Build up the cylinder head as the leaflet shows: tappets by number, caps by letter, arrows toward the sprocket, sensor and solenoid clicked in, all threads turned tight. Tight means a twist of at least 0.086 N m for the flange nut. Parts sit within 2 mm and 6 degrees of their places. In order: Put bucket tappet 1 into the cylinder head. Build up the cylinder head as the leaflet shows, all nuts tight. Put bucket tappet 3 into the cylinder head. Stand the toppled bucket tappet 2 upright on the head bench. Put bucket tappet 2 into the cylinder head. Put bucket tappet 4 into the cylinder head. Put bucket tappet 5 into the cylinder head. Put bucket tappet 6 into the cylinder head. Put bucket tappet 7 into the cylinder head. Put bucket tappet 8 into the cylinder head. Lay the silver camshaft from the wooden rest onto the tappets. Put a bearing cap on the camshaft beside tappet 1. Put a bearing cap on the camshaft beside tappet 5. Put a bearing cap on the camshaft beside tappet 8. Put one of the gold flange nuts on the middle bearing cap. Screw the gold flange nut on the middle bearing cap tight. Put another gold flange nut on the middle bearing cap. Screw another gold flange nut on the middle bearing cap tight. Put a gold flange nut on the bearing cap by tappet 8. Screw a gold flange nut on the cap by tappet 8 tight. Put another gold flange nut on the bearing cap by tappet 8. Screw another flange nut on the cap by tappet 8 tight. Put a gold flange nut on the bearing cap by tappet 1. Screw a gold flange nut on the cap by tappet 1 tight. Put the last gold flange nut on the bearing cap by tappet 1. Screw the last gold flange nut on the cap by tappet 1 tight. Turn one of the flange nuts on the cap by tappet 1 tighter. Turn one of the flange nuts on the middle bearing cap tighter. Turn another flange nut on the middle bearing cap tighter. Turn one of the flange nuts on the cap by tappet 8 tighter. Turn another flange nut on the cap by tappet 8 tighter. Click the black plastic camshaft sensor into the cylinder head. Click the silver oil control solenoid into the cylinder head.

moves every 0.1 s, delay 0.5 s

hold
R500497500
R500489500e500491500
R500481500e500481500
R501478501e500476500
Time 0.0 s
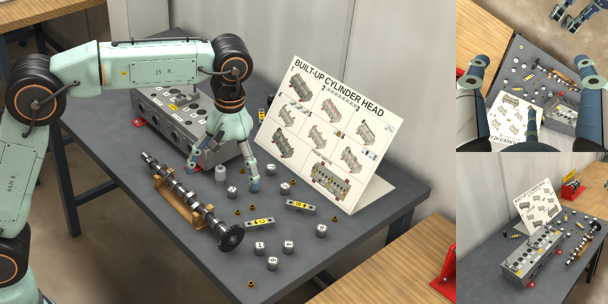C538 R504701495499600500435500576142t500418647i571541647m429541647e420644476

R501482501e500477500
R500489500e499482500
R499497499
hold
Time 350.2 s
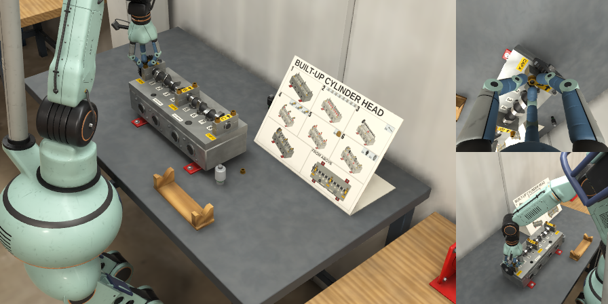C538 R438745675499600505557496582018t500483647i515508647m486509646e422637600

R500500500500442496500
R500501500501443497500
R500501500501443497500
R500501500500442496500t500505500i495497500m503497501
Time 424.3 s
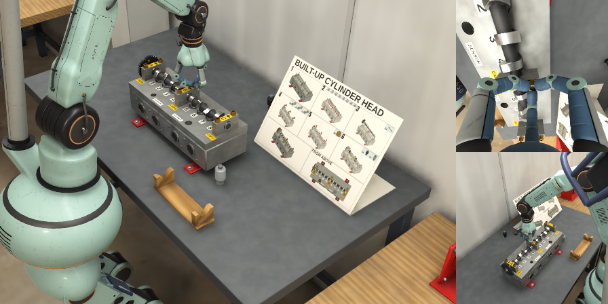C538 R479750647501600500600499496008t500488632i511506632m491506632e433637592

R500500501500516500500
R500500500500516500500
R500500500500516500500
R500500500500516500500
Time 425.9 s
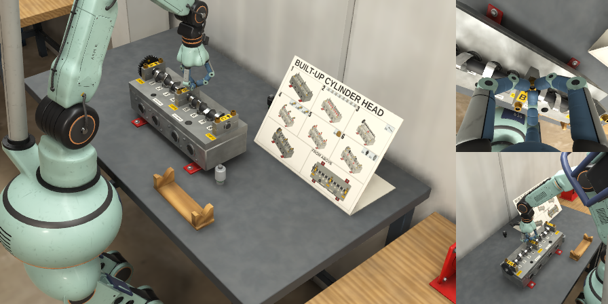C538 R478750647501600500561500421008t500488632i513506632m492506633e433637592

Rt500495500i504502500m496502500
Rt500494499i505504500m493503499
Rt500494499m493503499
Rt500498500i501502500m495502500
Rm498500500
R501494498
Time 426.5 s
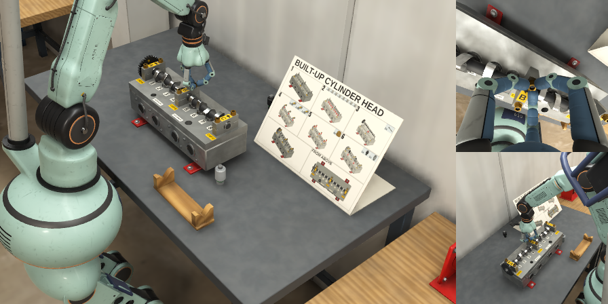C538 R479750647501600500560500420012t500486633i514506633m490508633e433637592

R504485494
R513482483500496500500
R526486467499490500500
R536491455499485500500
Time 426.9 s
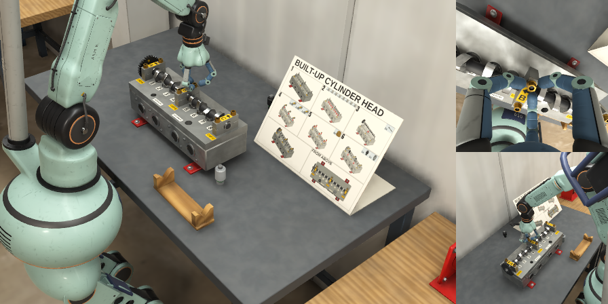C538 R479750647501600500560500420022t500481633i517509633m484510632e433637592

R539496451500482500500
R539500451500482500500
R537503453499484499500
R531507460499488499500
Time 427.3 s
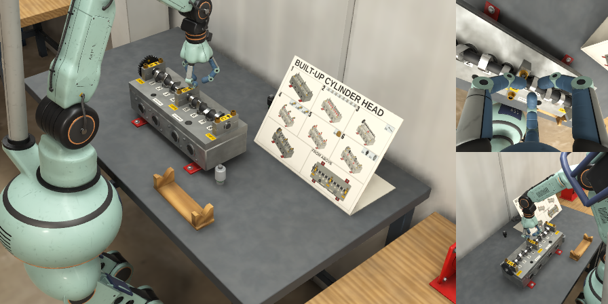C538 R487743637501600500568499427022t500481633i517509633m484509632e432635587

R520511474499494500500
R511510485
R504505495499499499500
R501501499
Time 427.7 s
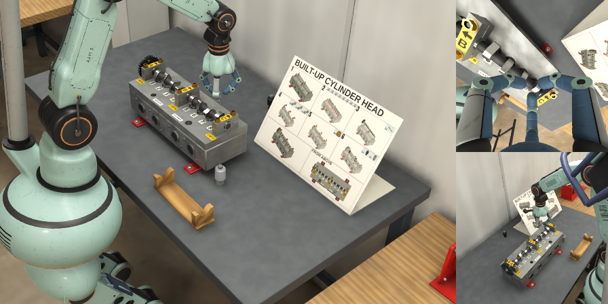C538 R504743616500600501584500446022t500481633i517509633m484509632e436635582

hold
hold
R501507500i499500500m501500500
R501513500t500505500i495498500m504498500
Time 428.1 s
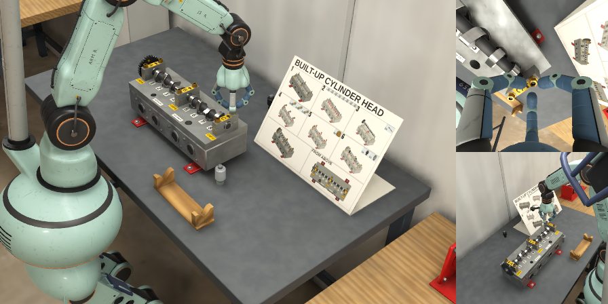C538 R508746610500600500586500449022t500481633i517509633m484509632e440636581

R500509500
R500503500t500505500i496498500m504498500
Rt500504500i496497500m504497500
Rt500504500i496497500m504497500
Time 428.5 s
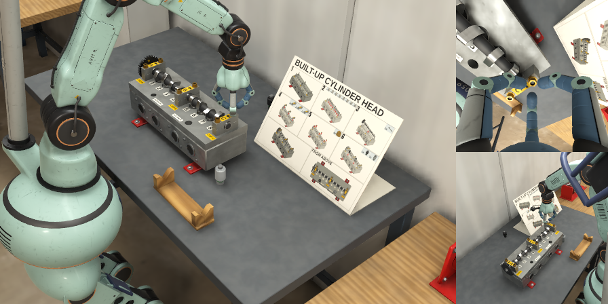C538 R508747610501600500586499450021t500481633i517509633m484509632e441637581

Rt500499500i500500499m504497500
Rt500503497i495497496m505498497
Rt500511491i485491487m514492488
Rt500515488i481489483m517490483
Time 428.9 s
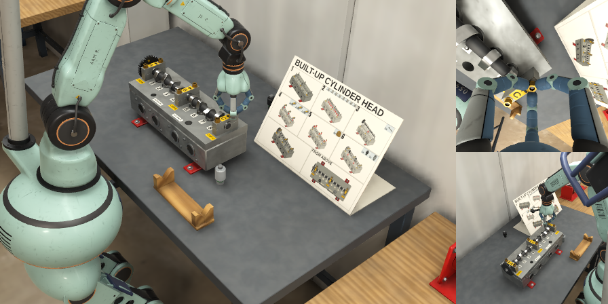C538 R508750610501600500586499450012t500487633i512507633m488507632e442637582

Rt500514490i482490485m517491485
R500499500500502500500t500514490i481489484m518490484
R500499500500507500500t500516488i479488481m519489481
R500499500500512500500t500515489i479488482m519489482
R500499500500514500500t500513491i482490485m516490485
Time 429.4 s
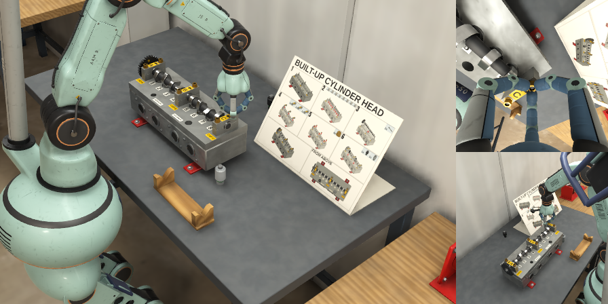C538 R508750610501600500586499449008t500488632i511506632m490506632e442637582

R500499500500515500500
R500499500500515500500t500514490i481489484m517489484
R500499500500515500500t500516488i479488481m519488481
R500499500500515500500t500517486i477487478m521487478
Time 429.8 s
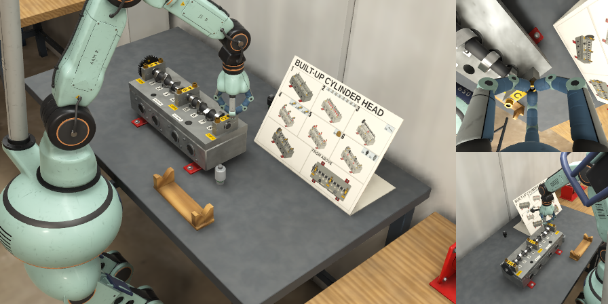C538 R508750610501600500581499441008t500488632i511506632m491506632e442637582

R500499500500515500500t500518485i476487476m522486476
R500499500500515500500
R500499500500515500500
R501499500501515500500
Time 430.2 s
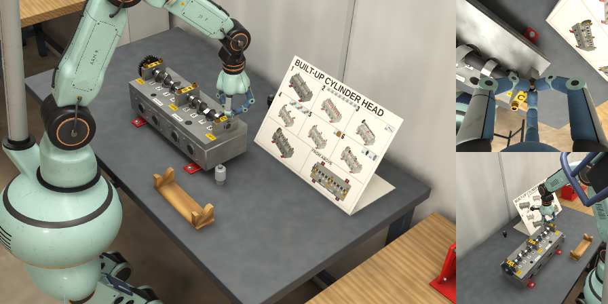C538 R508750610501600499565499424008t500488632i511506632m491506632e442637582

R501499500501515500500
R501499500500515500500
R501499500500514500500
R501500500500509500500
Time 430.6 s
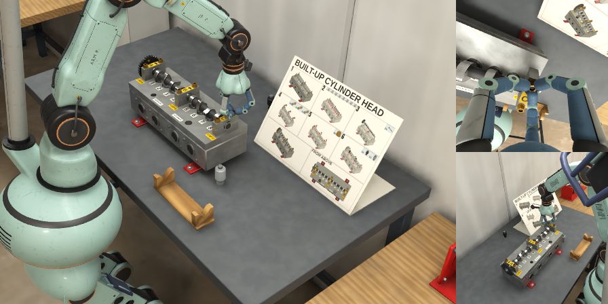C538 R508750610501600499547499412008t500488632i511506632m491506632e442637582

R501500500500504500500
hold
hold
Rt500510493i485493489m512491489
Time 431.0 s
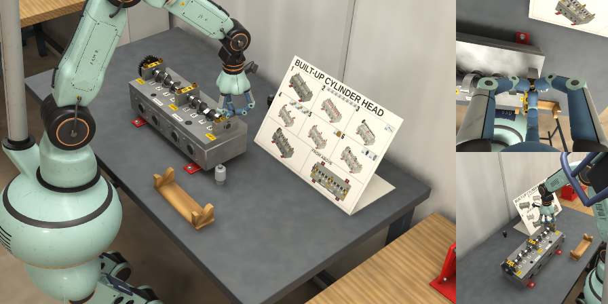C538 R508750610500600500527500404008t500488632i512505632m491507632e442637582

Rt500500499i499500500m501500500
Rt500498500i502501500m498501500
Rt500496500i504502500m496502500
R500500499t500494500i505504500m494502500
Rt500494500i503503500m494502500
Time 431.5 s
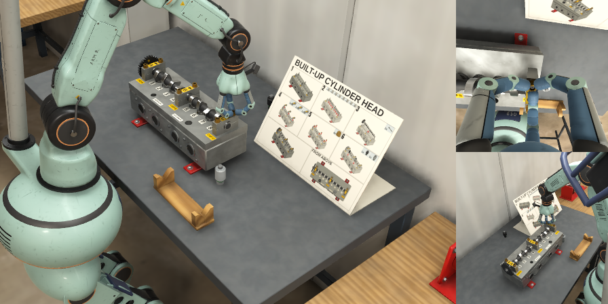C538 R508750610501600500524500403009t500488633i512505633m491507632e442637582

Rt500497500m496501500
Ri500501500m498500500
R499495500i500501500
R497486498
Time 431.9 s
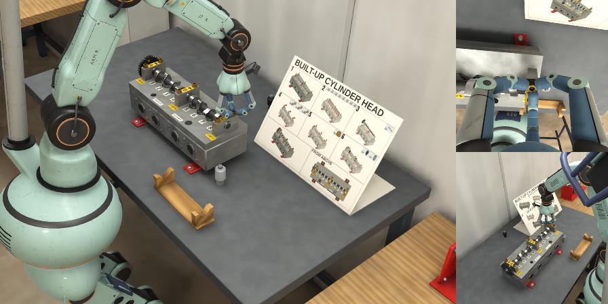C538 R508750610501600500524500403016t500484633i515507633m488509632e442637582

R489484491500506500500
R476490482500514500500
R473498480500516501500
R479505484500511501500
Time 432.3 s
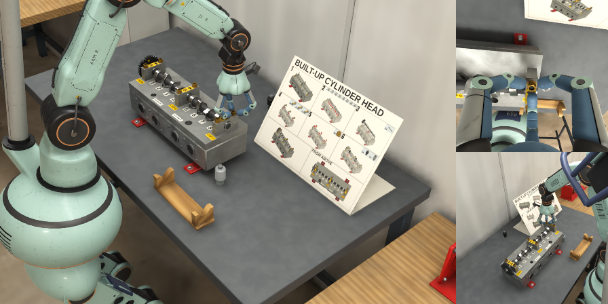C538 R508749610500600500524500403022t500481633i517509633m484510632e442637582

R489507491500505500500
R496504497
hold
hold
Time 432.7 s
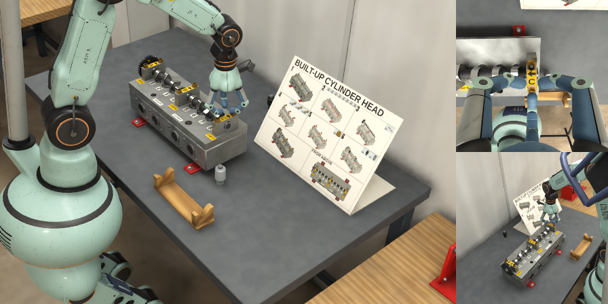C538 R500745604500600500507500400022t500481633i517509633m484510632e433632577

R500506500t500501500i499500500m501499500
R500512499t500505500i495498500m504497500
R500509499
Rt500505500i496497500m504497500
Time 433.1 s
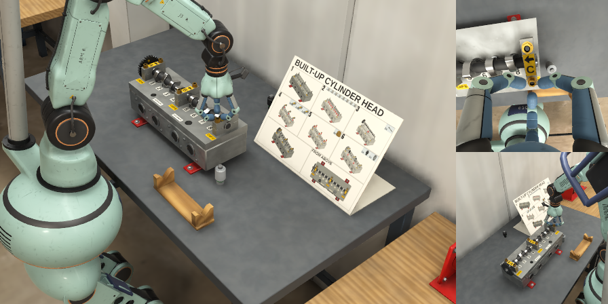C538 R497746601500600500503500400022t500481633i517509633m484510632e431632576

Rt500504500i496497500m504498500
Rt500499500i496497500m504498500
Ri500500499m505498500
Rt500501499i498499498m501500499
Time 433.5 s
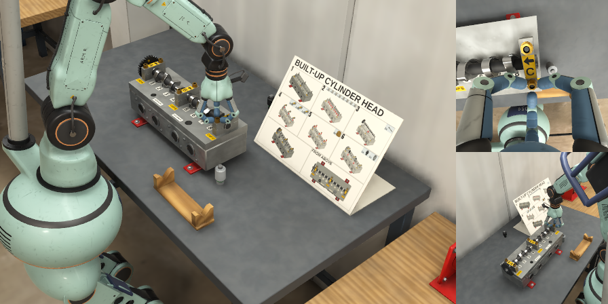C538 R497750601500600500503500400015t500485633i514508633m486508633e433632577

Rt500510494i489494491m510495492
Rt500516490i481489484m517491484
Rt500515490i481489484m518490484
R500500500500501500500
R500500500500507500500m517490485
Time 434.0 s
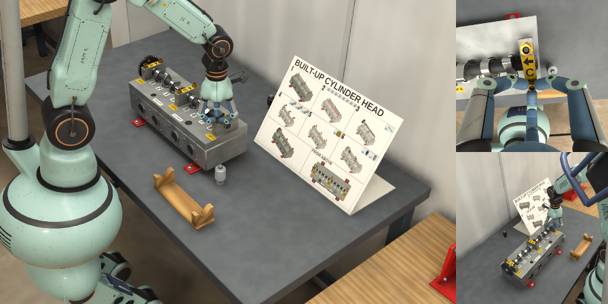C538 R497750601500600500503500400011t500485633i512507633m490506633e433632577

R500500500500513500500
R500500500500515500500
R500500500500516500500
R500500500500516500500
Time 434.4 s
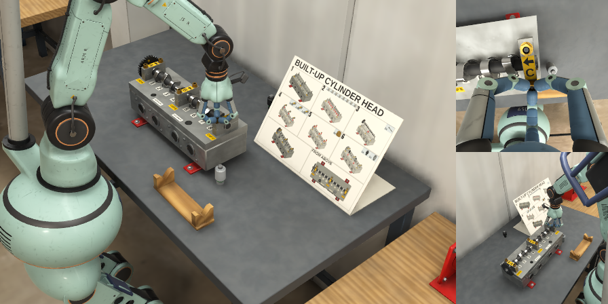C538 R497750601500600500502500400008t500488632i511506632m491506632e433632577

R500500500500516500500
R500500500500515500500t500514490i480489483m518489484
R500500500500515500500t500516488i478488480m520488481
R500500500500516500500t500518486i476487477m521487478
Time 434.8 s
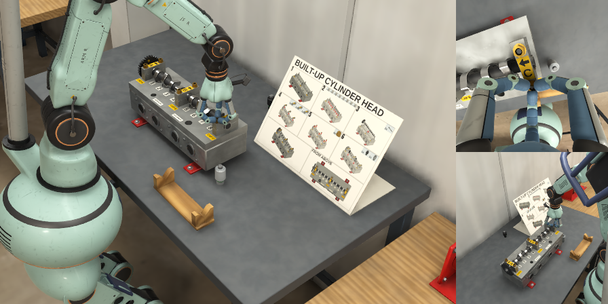C538 R497750601500600500478500403008t500488632i511506632m491506632e433632577

R500500500500516500500t500519485i475487475m522486477
R500500499500516500500
R500500499500516500500
R500500499500516500500
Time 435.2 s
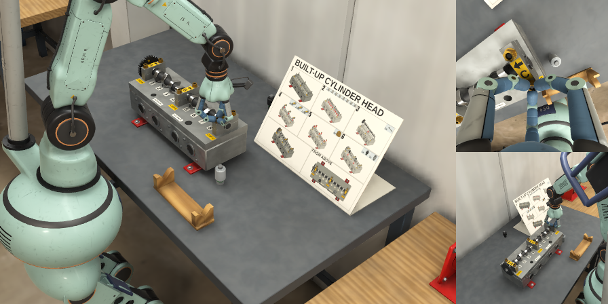C538 R497750601500600499458500409008t500488632i511506632m491506632e433633577

R500500499500515500500
R500500499500510500500
hold
hold
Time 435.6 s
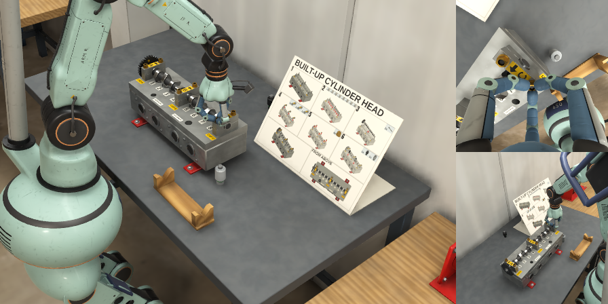C538 R497750601500600499438500422008t500488632i511506632m491506632e433633577

Rt500515488i478490482m517488483
Rt500505496i492496495m507496495
Rt500499500i501500500m499500500
Rt500497500i502502500m497502500
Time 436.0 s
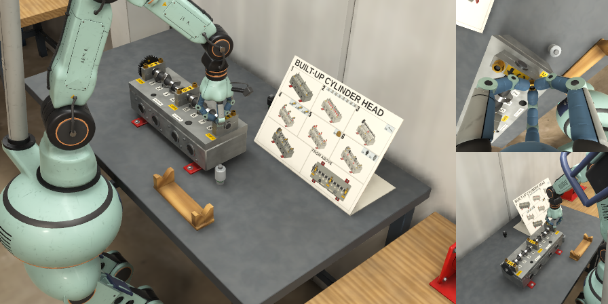C538 R496750601500600499428499431008t500487633i512506633m492506632e433633577

R501500499t500495500i504503500m495503500
Rt500494500i505504500m493503500
Rt500496500i503503500
Rt500499500i501501500
R500499501t500496500i504503500m495502500
R501491504t500490500i509505500m491505500
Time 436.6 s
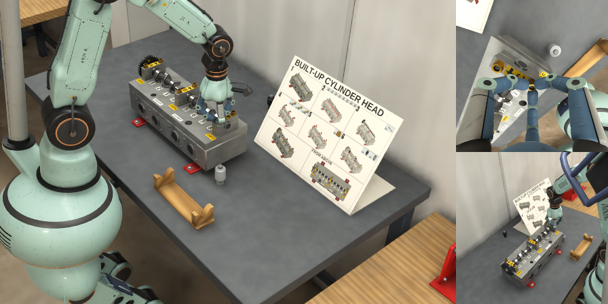C538 R497750601500600499427499431012t500485633i513506633m490507632e433633577

R503483510t500491500
R508484527501497500500
R515488544501495500500
R520493551500493500500
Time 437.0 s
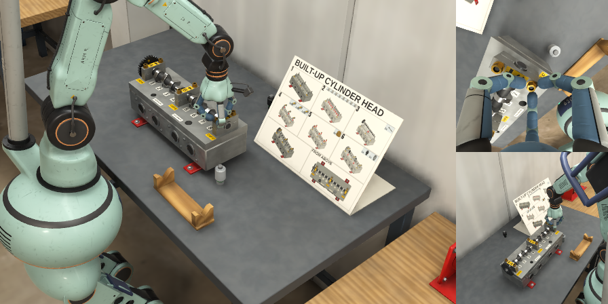C538 R497750601500600499427499432022t500481633i517509633m484510633e433633577

R523496554500492499500
R524499555501491498500
R526501554502490498500
R528504552502489499500
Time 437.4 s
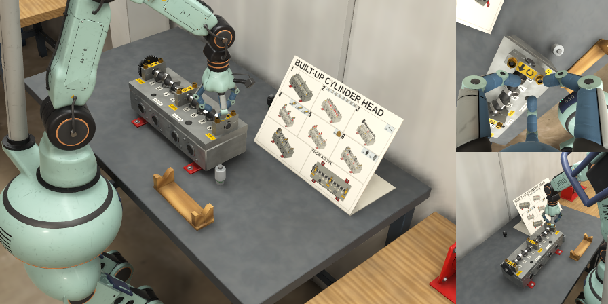C538 R499744610500600500429500430041t500472633i525514633m476514633e434634580

R529507550501489499500
R531511549502490498500
R533514548502490498500
R533519544502491498500
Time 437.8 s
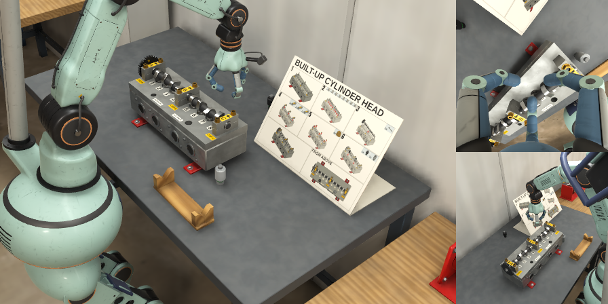C538 R511742636502600500440501420042t500471633i525514633m475515633e445642591

R533525542502492498500
R532533538501494499500
R529539532501495499500
R523545524
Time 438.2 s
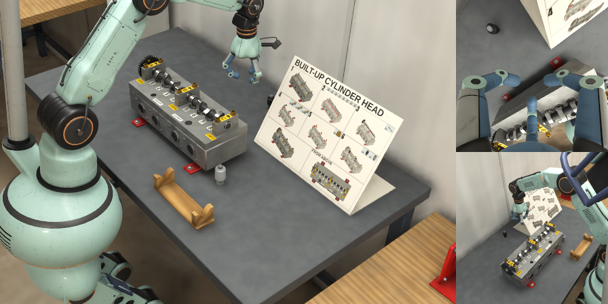C538 R522746656503600501452502412042t500471633i525514633m475515633e458657605

R516545516
R510538509
R505527503
R502513500
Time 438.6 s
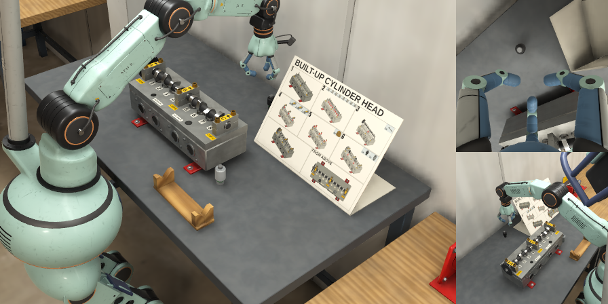C538 R536758674503600502462503408042t500471633i525514633m475515633e470685618

R501505500
hold
hold
R500510500
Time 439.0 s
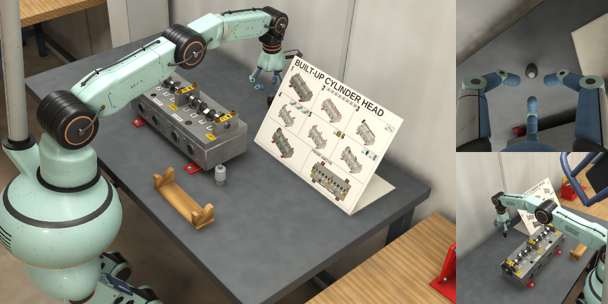C538 R542776680504600503463504407042t500471633i525514633m475515633e474704621

R500520500
R500521500
R500516501
R500509500
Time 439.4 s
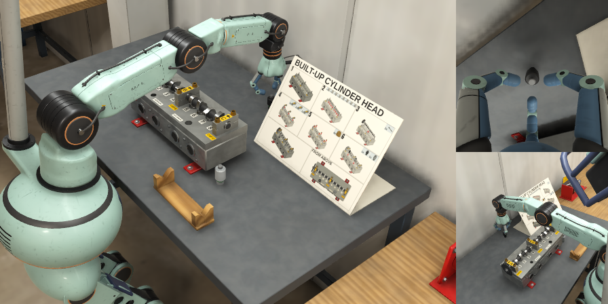C538 R542777680504600503463505407042t500471633i525514633m475515633e474704621

hold
hold
Rt500507500i495498500m504497500
hold
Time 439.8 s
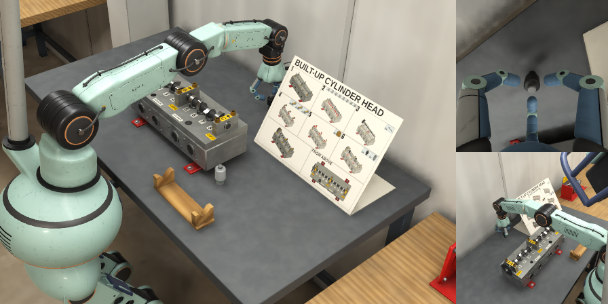C538 R542784680504600503463505407042t500471633i525514633m475515633e474708622

Ri495498500m504497500
Rt500503500i495497500m504497500
Rt500502500i495497500m504498500
Rt500502500m504498500
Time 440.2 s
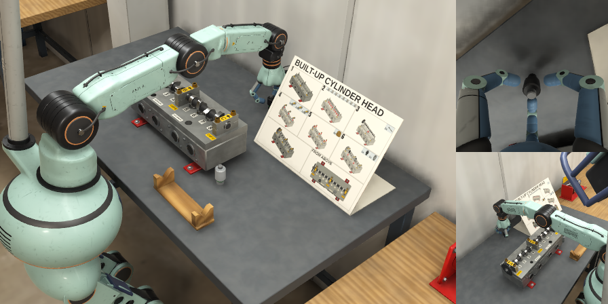C538 R542786680504600503463505407040t500472633i525514633m476514633e474708622

Rt500503500i495497500m505498500
Rt500499499i499499499m501500499
Rt500507495i489493492m510494493
Rt500514490i480488483m519489484
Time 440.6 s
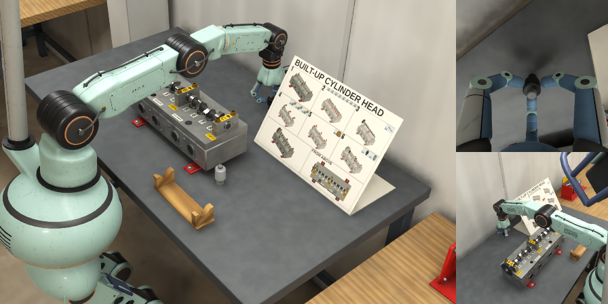C538 R542786680504600503463505407027t500479633i519511633m481511633e474708622

Rt500519487i475486477m524486478
Ri476487479m524487480
Rt500514491i480489484m520489484
Rt500512493i482490487m518491487
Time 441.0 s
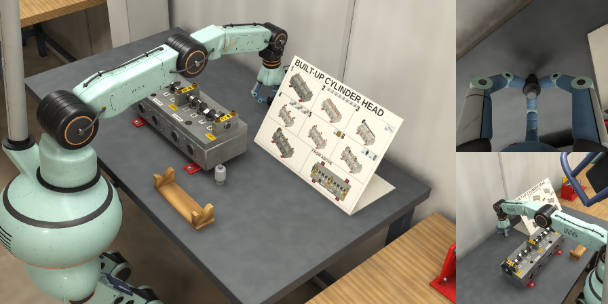C538 R542786680504600503463505407024t500479632i517510633m483510632e474708622

hold
R500498500
R497490499
R493480498
R480471495500498500500
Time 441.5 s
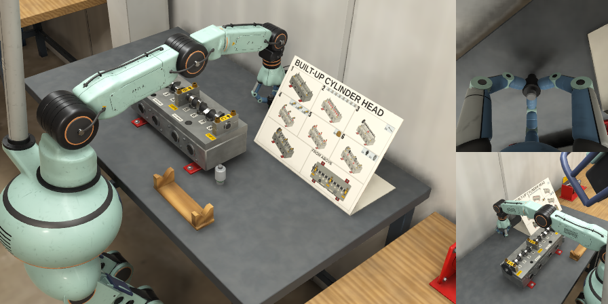C538 R542786680504600503463505407022t500481631i516509632m483509632e474708622

R466466490500496500500
R456464487500495500500t500514491i480489484m520489484
R453466486499494501500t500515490i478487481m522488482
R453467486499492501500t500517488i476486478m524487479
R453468487499491501500
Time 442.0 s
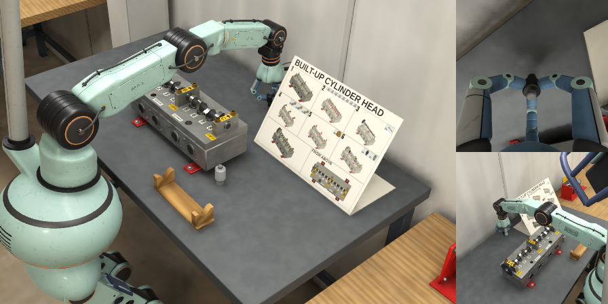C538 R540780679504600504464505407022t500481631i516509632m483509632e472695621

R451468486499491501500
R451470486498491501500
R451472486498490502500
R450473486499490502500
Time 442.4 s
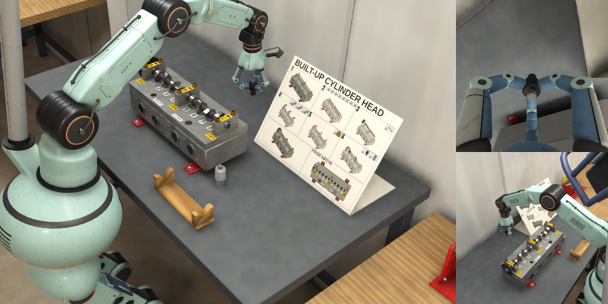C538 R521765674505600504472505404022t500481631i516509632m483509632e459666614

R450475486499490501500
R448476486499490501500
R447480486499490502500
R446484485498490502500
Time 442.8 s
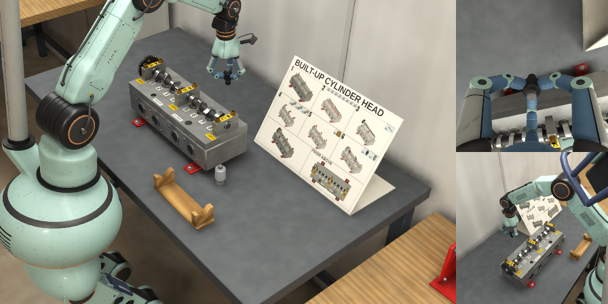C538 R499751667504600504486504401022t500481631i516509632m483509632e444647605

R445491484498491501500
R445499485499492501500
R454515488499495501500
R467529491499498501500
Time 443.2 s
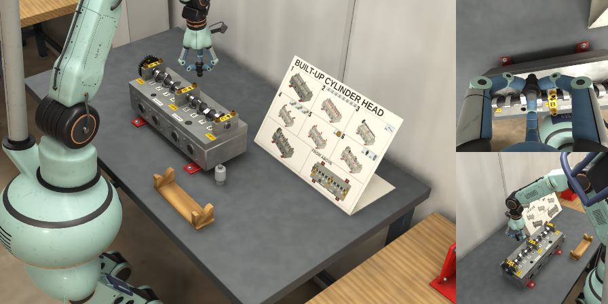C538 R474739660503600504502504400022t500481631i516509632m483509632e430636593

R481531496
R493523499500499501500
R498512500
R500503500t500516490i477487481m522487481
